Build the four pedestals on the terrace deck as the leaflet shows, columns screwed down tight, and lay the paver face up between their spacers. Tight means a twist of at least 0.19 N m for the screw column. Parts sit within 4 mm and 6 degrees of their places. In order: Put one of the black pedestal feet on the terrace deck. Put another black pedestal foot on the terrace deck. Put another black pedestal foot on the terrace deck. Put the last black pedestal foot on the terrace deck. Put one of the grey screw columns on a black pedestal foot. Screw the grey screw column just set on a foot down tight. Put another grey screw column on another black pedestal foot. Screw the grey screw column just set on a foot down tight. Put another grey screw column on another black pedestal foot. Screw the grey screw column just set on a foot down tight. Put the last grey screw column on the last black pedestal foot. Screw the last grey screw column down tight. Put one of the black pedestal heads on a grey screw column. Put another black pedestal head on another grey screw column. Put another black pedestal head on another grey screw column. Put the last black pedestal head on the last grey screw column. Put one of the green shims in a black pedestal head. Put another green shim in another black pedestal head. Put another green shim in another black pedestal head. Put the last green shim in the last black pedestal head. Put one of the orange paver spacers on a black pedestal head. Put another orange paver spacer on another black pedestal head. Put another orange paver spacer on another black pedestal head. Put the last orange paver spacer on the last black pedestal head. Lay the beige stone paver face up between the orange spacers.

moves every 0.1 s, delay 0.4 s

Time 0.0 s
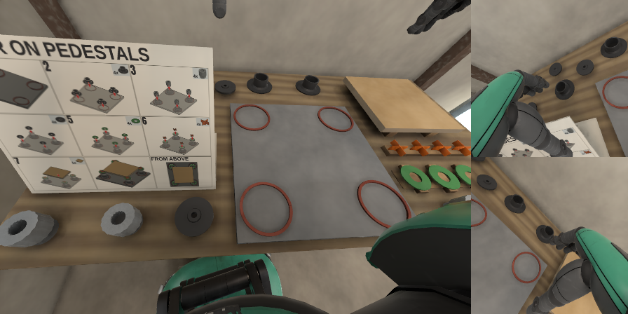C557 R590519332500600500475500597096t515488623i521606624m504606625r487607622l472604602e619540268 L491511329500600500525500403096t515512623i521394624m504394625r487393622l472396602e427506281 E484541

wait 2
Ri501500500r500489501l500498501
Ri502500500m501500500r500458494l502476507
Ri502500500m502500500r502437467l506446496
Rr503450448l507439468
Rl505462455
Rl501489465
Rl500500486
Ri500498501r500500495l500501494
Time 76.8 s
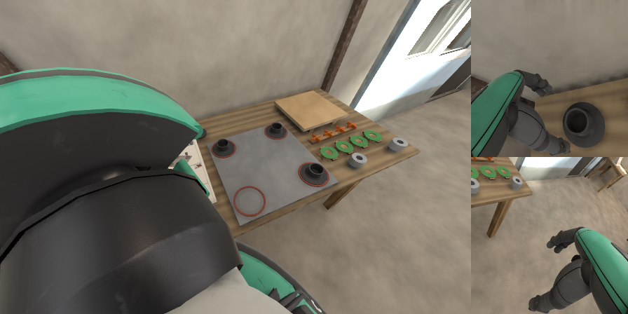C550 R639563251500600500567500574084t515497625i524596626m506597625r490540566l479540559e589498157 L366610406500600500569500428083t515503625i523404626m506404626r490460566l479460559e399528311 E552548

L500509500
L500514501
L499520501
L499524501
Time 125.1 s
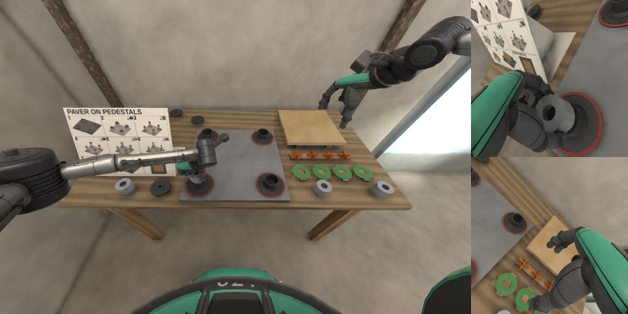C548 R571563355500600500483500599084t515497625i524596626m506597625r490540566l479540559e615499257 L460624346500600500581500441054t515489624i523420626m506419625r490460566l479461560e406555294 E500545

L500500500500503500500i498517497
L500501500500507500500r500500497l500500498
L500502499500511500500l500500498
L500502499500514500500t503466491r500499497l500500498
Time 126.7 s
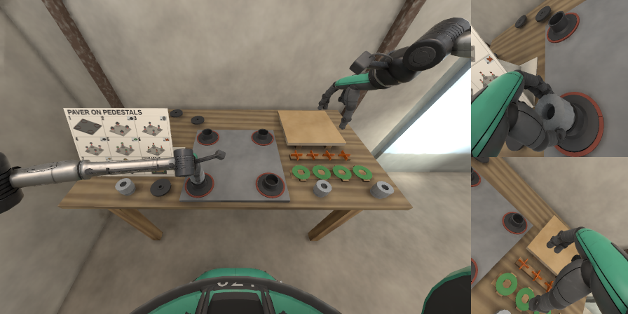C548 R571563355500600500483500599084t515497625i524596626m506597625r490540566l479540559e615499258 L460624346500600500529500404050t516485624i524421625m507420625r490458556l478458551e394549287 E500545

L500502500499519500500
L500502500499519499500
L500502500500519499500
L500502500500520500500
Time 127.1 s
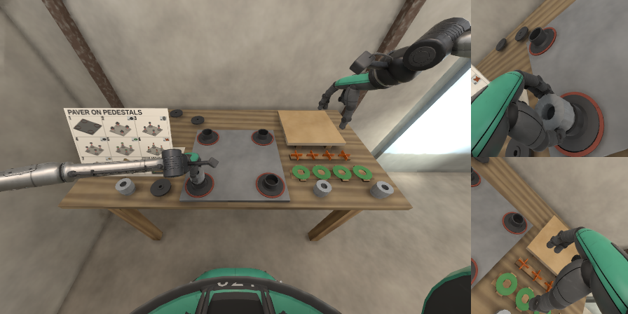C548 R571563355500600500483500599084t515497625i524596626m506597625r490540566l479540559e615499258 L460624346499600501501501400050t516486624i523421625m506420625r490457556l478458550e389546283 E500545

L500502500500520500500
L500502500500519499500
L500502500500519499500
L500502500500519500500e501488504
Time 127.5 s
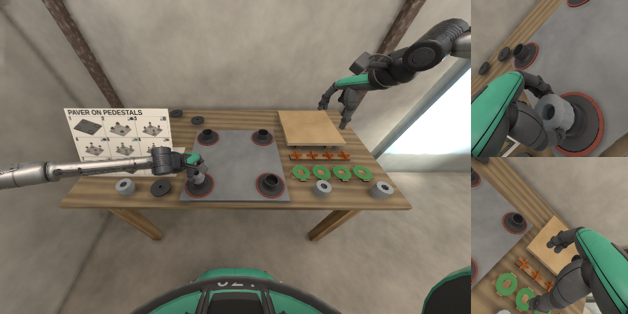C548 R571563355500600500483500599084t515497625i524596626m506597625r490540566l479540559e615499258 L460624346500600500474500403050t516486624i523421625m506421625r490457556l478458550e386544281 E500545

L501502500499520500500
L501502500499520500500
L500502499500519500500
L500503499500519500500
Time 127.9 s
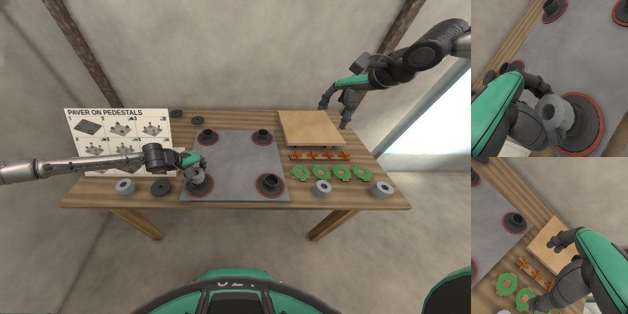C548 R571563355500600500483500599084t515497625i524596626m506597625r490540566l479540559e615499258 L460624346500600500448500415050t516486624i523421625m506421625r490457556l478458550e385541280 E500545

L500503500500519500500
L500502500500520500500
L500502500499520500500
L500502500499520500500
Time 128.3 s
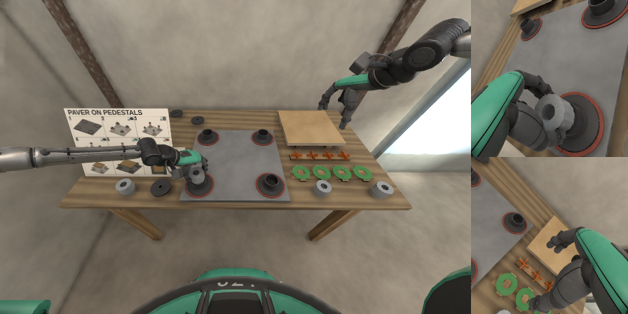C548 R571563355500600500483500599084t515497625i524596626m506597625r490540566l479540559e615499258 L460624346500600500426500433050t515486624i523421625m506421625r490457556l478458550e386535282 E500545

L500502499500519499500
L500502499500519499500t501466491
L500502500499520500500
L500502500499520500500
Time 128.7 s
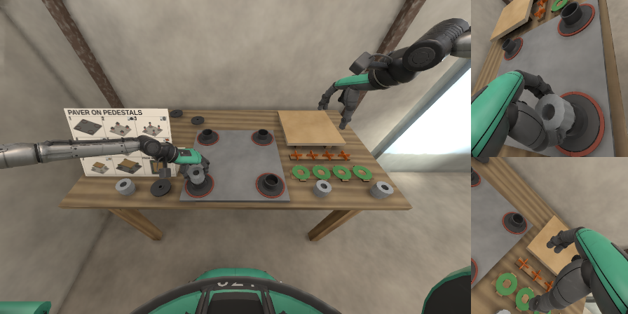C548 R571563355500600500483500599084t515497625i524596626m506597625r490540566l479540559e615499258 L460625346500600500410500456050t516486624i523421625m506421625r490457556l478458550e387537283 E500545

L500502500500519500500
L500502500500519500500e511504511
L500502500500520500500
L500502500499520500500
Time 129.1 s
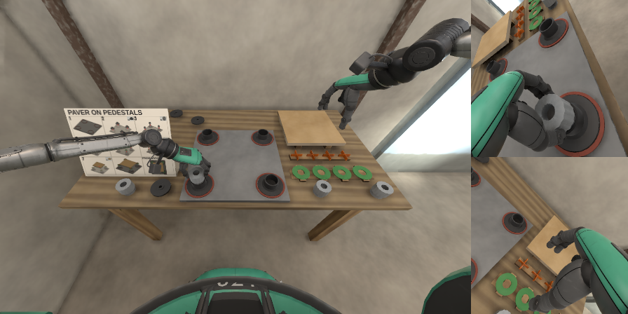C548 R571563355500600500483500599084t515497625i524596626m506597625r490540566l479540559e615499258 L460625346500600500401500483050t516486624i524421625m507421625r490457556l478458550e390541285 E500545

L501503500499519500500
L501503500500519500500
L500502500500520500500
L500502500500520501500
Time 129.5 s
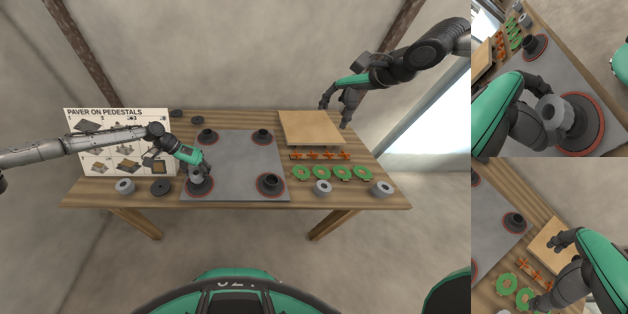C548 R571563355500600500483500599084t515497625i524596626m506597625r490540566l479540559e615499258 L460624346500600501401500511050t516486624i524421625m507421625r490457556l478458550e394543289 E500545

L501502500500520501500e518501512
L500502500500520500500
L500502500499519500500
L500502500499519501500
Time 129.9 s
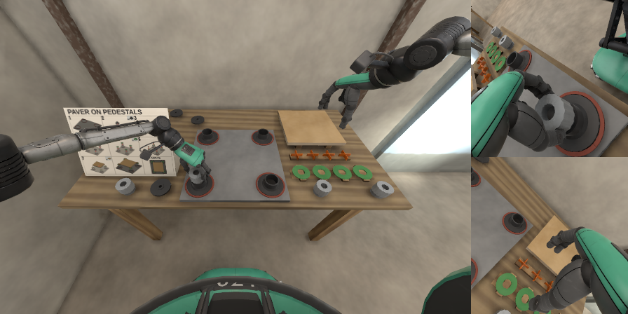C548 R571563355500600500483500599084t515497625i524596626m506597625r490540566l479540559e615499258 L460624346501600500408500539050t516486624i524421625m507421625r490457556l478458550e400545293 E500545

L501502500500520501500
L501502500500519500500
L500502499500517500500e516499508
L500502499500514500500
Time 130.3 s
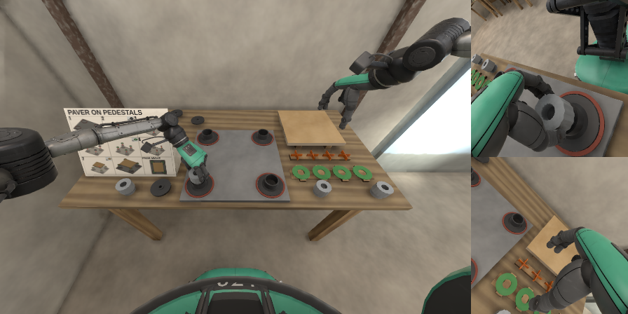C548 R571563355500600500483500599084t515497625i524596626m506597625r490540566l479540559e615499258 L460625346501600500422500563050t516486624i524421625m507421625r490457556l478458550e406546297 E500545

L500502500500511501500
L501502500499507501500
L500502500
L500502500500501500500
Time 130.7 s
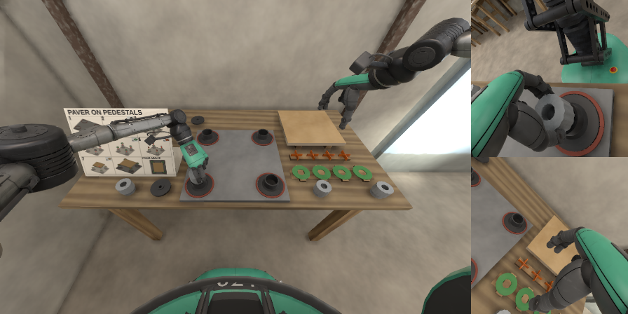C548 R571563355500600500483500599084t515497625i524596626m506597625r490540566l479540559e615499258 L460625346501600500442500581050t516486624i524421625m507421625r490457556l478458550e413547301 E500545

Lt500466491
hold
Lt500479497i499509499m500511498
Lt500496500i500502500m500502500
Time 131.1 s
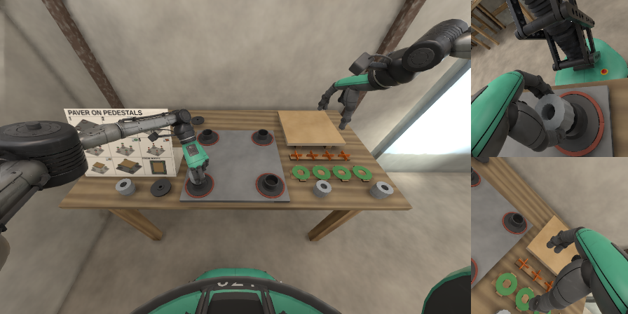C548 R571564355500600500483500599084t515497625i524596626m506597625r490540566l479540559e615499258 L460625346500600500451500587050t516486624i524421625m507421625r490457556l478458550e416547302 E500545

L501501500t501501500i500499500m500499500
Lt501501500i500498500m500499500
Lt500501500i500498500m500498500
L500500500t500502500i500497500m500498500
